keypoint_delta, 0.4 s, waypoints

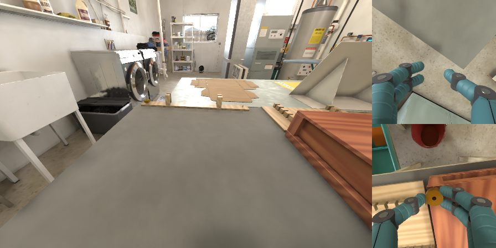R 665 133 274, 0 100 1, -19 0 -98, 20, tips 0 -21 145, 12 17 146, -12 17 146. L -313 138 108, 0 100 0, 43 0 -90, 31, tips 0 25 146, 12 -23 146, -12 -24 147. Base. Head -30 32. Camera 249, 0 53 85, 100 0 0

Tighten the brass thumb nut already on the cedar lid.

R500500500504500503496500496t500497500i500503500m500503500 L500500500498500504502500496t500500500i500500500m500500500 B500500500 E501500
